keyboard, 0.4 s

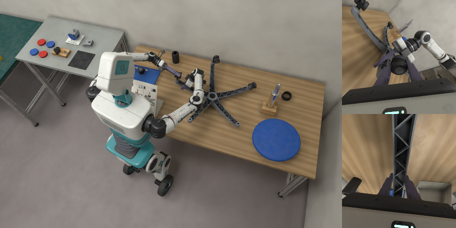R -57 1711 1229, -45 86 23, -45 0 -90, 39. L -86 1588 1239, 81 34 -49, 5 -86 -51, 49. Base. Camera 1806, -8 87 50, 100 9 0

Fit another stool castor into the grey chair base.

R> x11 L> a2 f6 w1 x10
